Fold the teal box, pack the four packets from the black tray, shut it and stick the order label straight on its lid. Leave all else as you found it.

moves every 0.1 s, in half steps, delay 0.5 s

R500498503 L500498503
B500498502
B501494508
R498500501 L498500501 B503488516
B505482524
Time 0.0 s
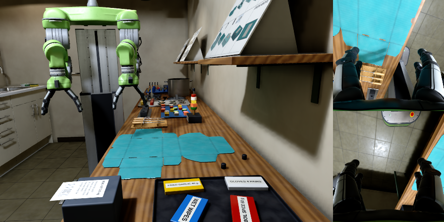C512 R385545488499600499597501526126t518426647i518574647m482574647r482426647e356510555 L455545507500600502403500474126t518574647i518426647m482426647r482574647e447509579

B507475532
B508469539
B510464547
B512459554
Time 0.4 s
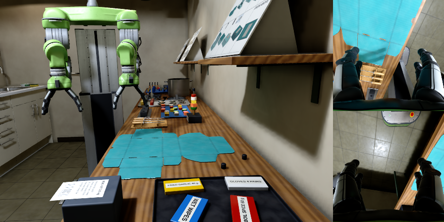C512 R385545488499600499596501527126t518426647i518574647m482574647r482426647e355510555 L455545508500600501404500473126t518574647i518426647m482426647r482574647e446509579

B514454560
B515450566
B516446571
B517443575
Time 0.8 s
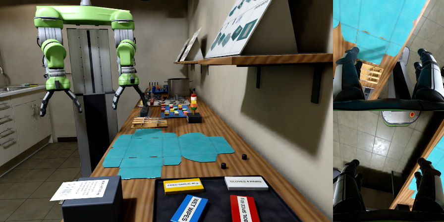C512 R387545481499600499592501538126t518426647i518574647m482574647r482426647e349510543 L454545509500600502408500462126t518574647i518426647m482426647r482574647e437509578

B518440579
B520437582
B521435585
B521435587
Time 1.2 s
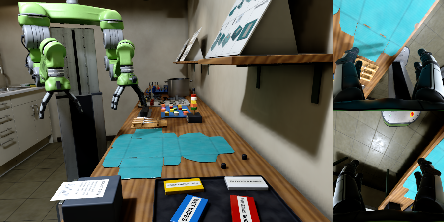C512 R391545472499600499585501553126t518426647i518574647m482574647r482426647e345510530 L453545510499600501415500447126t518574647i518426647m482426647r482574647e427509576

B521435587
B521434587
B521434586
B520436584
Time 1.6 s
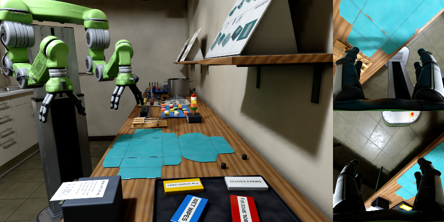C512 R399545460500600499571501571126t518426647i518574647m482574647r482426647e341510507 L451545512499600501429500429126t518574647i518426647m482426647r482574647e410509570

B519438582
B518441579
B518443576
B517446571
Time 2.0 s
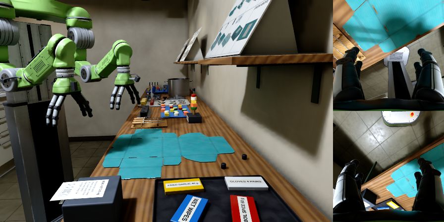C512 R411545450500600499551501586126t518426647i518574647m482574647r482426647e343510480 L448545513499600501450500414126t518574647i518426647m482426647r482574647e394509559

B515450565
B513455559
B511460553
B510465546
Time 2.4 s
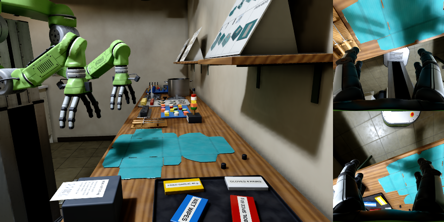C512 R424545443500600499529501596126t518426647i518574647m482574647r482426647e351510457 L446545513499600501471500404126t518574647i518426647m482426647r482574647e382509546

B508470539
B506476532
B504481524
B503488515
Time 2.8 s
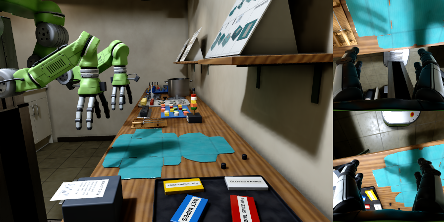C512 R436545440500600500511500599126t518426647i518574647m482574647r482426647e362510440 L444545513498600501489501401126t518574647i518426647m482426647r482574647e375509533

B502494507
hold
hold
hold
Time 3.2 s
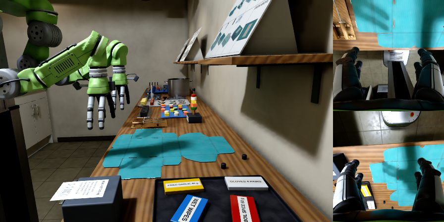C512 R443545440500600500500500600126t518426647i518574647m482574647r482426647e370510431 L443545513498600501500501400126t518574647i518426647m482426647r482574647e372509525

hold
hold
hold
hold
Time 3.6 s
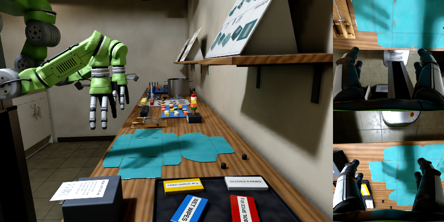C512 R444545440500600499498501600126t518426647i518574647m482574647r482426647e372510428 L443545513498600500502500400126t518574647i518426647m482426647r482574647e371509522

hold
hold
hold
hold
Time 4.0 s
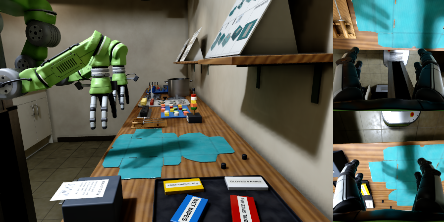C512 R444545440500600499498501600126t518426647i518574647m482574647r482426647e372510428 L443545513498600500502500400126t518574647i518426647m482426647r482574647e371509522

hold
hold
hold
hold
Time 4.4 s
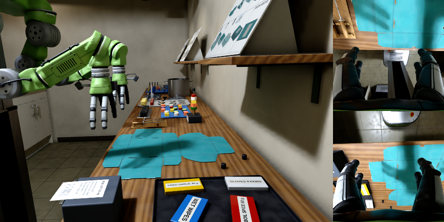C512 R444545440500600499498501600126t518426647i518574647m482574647r482426647e372510428 L443545513498600500502500400126t518574647i518426647m482426647r482574647e371509522

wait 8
R515504483495484497500t500502500i500499500m500499500r500501500 L512504518505500496500t500498500i500502500m500502500r500498500
R535510464488464492500t500507500i500493500m500493500r500507500 L531508542510502490500t500493500i500507500m500507500r500493500
R563514442480444485500t500512500i500488500m500488500r500512500 L558512569516502482500t500488500i500512500m500512500r500488500
R588514425473432478500t500511500i500489500m500489500r500511500e519516498 L578514589524502476500t500489500i500511500m500511500r500489500e529528508
R606508415464430475500t500508499i500490499m500490499r500510499e512502496 L591508599528500470500t500492500i500511500m500511500r500489500e530526509
R614496412458434470500t500505500i500489500m500489500r500511500 L595496603528500465500t500494500i500511500m500511500r500489500
R614478412451440467500t500505500i500489500m500489500r500511500 L592482603530502461500t500495500i500511500m500511500r500489500
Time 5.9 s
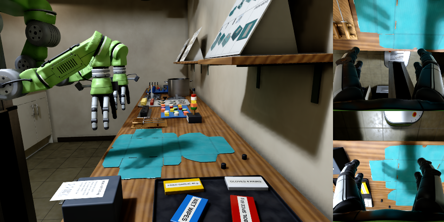C512 R447546437503600496487505599126t518429647i518571647m482571647r482429647e374511428 L446546517501600503501503400126t518571647i518429647m482429647r482571647e373511523

R611460411444444465500t500506500i500489500m500489500r500511500 L590470603534504460500t500495500i500511500m500511500r500489500
R604444412439450465500t500507500i500489496m500489496r500511496 L584458599540504460500t500493500i500511496m500511496r500489496
R600430410433456467500t500508500i500489492m500489492r500511492 L580446597543504461500t500492500i500511492m500511492r500489492
R597412413428462468500t500508500i500492492m500492492r500508492 L576434593546508461500t500491500i500510490m500510490r500490490
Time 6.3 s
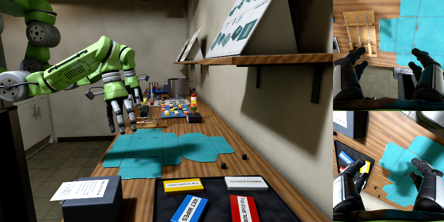C512 R464549422520596482449526582100t518441647i518558647m482558647r482442647e378512427 L462548534517597518503518402101t518559647i518442647m482442647r482558647e378515524

R593396418424464469500t500509496i500495493m500495493r500505493 L571424589548510461500t500491496i500505493m500505493r500495493
R581384435421464471500t500509492i500496493m500496493r500504493 L565412581553512463500t500491492i500504493m500504493r500496493
R569376455416464475500t500509489i500496493m500496493r500504493 L560402572557514465500t500491489i500504493m500504493r500496493
R557376482414464476500i500496495m500496495r500504495 L557392559559518465500i500503495m500503495r500497495
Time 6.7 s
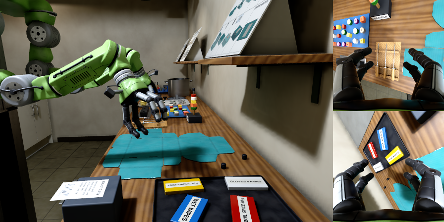C512 R490539400554573458435568534075t518450647i518541643m482541643r482459643e385516426 L483540558544579542509543410075t518550647i518459643m482459643r482541643e384520527

R551378506416464478500t500503495r500502497 L555386543563524467500t500497495
R539386533415466481500t500502496i500499499m500499499 L551380516565528469500t500498496
R528398552415468483500t500503496 L550376489566532470500t500497496
R518414567413470487500t500503501i500496499m500496499r500504499 L543382458570534475500t500498501i500504499m500504499r500496499
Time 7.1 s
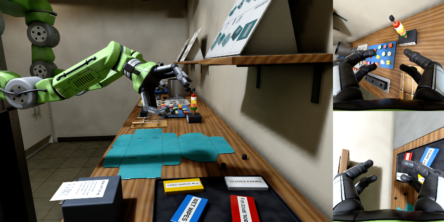C512 R507520385574539446445582484057t518461641i518535635m482535635r482465635e388517424 L497524574562552559515566426057t518539641i518466634m482466634r482534634e387522528

R513426574411476491500t500500501i500500499m500500499r500500501 L534396437573534480500t500501501i500501500m500500501r500499500
R509446575412480496500t500501500i500499500m500499500r500501500e503500500 L523420426572532488500t500500499i500501500m500501500r500499500
R507460573416484498500t500501497i500502500m500502500r500498500 L514440422572528497500t500499497i500498500m500498500r500502500
R503476564425488499500 L511464427565522502500i500498500r500502500
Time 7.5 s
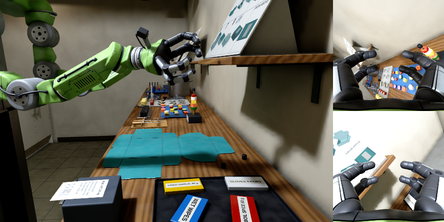C512 R518495387589498455465560428049t518466633i518532631m482532631r482468631e390518423 L509500581579511561522588457049t518534633i518468631m482468631r482532631e389523531

R499492557437490501500 L507482435554518503500
R497498551444490504500 L507492441548514505500
R499504550447490504500 L505498442547514508500
R499514547445490505500e497458500 L505512442547516511500e492430499
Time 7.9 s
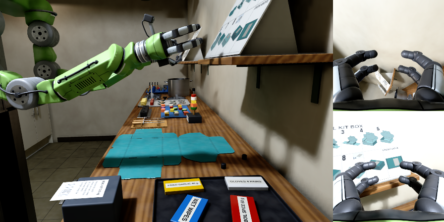C512 R522480401594474479480507402046t518468633i518530630m482530630r482470631e390518423 L517480567590477537526597498047t518533632i518470630m482469631r482530630e390523531

R501522546445490508500e499472498 L505522442547516514500e497480500
R501528546443490509500e502486499 L509532444548516518500e501498502
R497538548438488511500e502496499 L505544442550520521500e501496502
R492554547434486514500e497496500 L502560442550522527500e501500502
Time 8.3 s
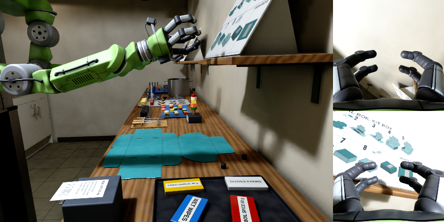C512 R523477413596471498487463408047t518469631i518532630m482532630r482468630e387507423 L519476554594469517524592532047t518532631i518468630m482468630r482532630e386509531

R486568550430482518500e496498498 L494578441553524534500e501502502
R478588556423476523500e497506500 L487598442555528540500e503500500
R470604552420472528500e500518500 L474618449553530547500e503510500
R464616544418468529500 L464622457550528550500
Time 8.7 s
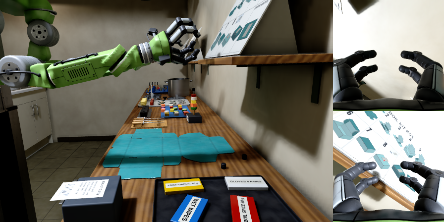C512 R523481423597479515495429430047t518469631i518532630m482532630r482468630e386501423 L521481542597477497520578559047t518532631i518468630m482468630r482532630e384500530

R454620532420466531500 L448622470547526549500
R441618522422464534500 L434616481546524551500
R425618511425464534500 L420614490544522552500
R410610503426460536500 L408606494540522553500
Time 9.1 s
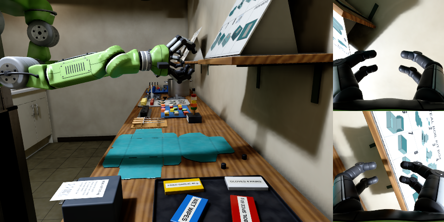C512 R521497436594505533514404475047t518469631i518532630m482532630r482468630e385502423 L520500528597507476517556581047t518532631i518468630m482468630r482532630e384501530

R398604491430456538500 L399594499535522554500
R391594482434450540500 L394584505534520555500
R386584479438444541500 L388574507529520556500
R384570477446438541500 L383562507525520554500
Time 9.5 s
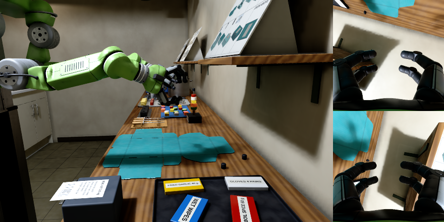C512 R511523443579546539534413535047t518469631i518532630m482532630r482468630e384503424 L508527523582549469516531594047t518532631i518468630m482468630r482532630e382503530

R383550478453432540500 L377548503521522552500
R379532484460428540500 L376536499520524551500
R385518487467422536500 L381526495517526548500
R393512488475418533500 L389518496515528542500
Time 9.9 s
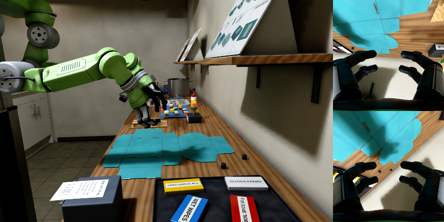C512 R489546442551581529532451581047t518469631i518532630m482532630r482468630e380505425 L487547524553581477521514597047t518532631i518468630m482468630r482532630e379505528

R416506491484424525500 L411512497512526534500
R438506493491440520500 L435506498507524525500
R465504497497462512500 L463502499502516516500
R484502502501482507500
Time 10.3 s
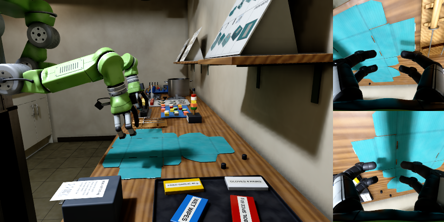C512 R460557438512598513488488599047t518469631i518532630m482532630r482468630e376507426 L458558525514598487534507594047t518532631i518468630m482468630r482532630e374508526

hold
hold
hold
L496498498
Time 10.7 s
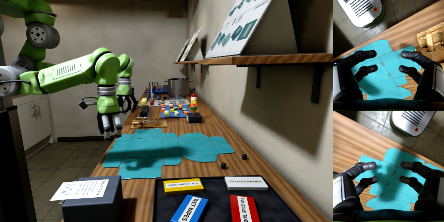C512 R446559436495600505451493587047t518469631i518532630m482532630r482468630e374508427 L444559526496600493545508589047t518532631i518468630m482468630r482532630e371509526

hold
R496498501
hold
hold
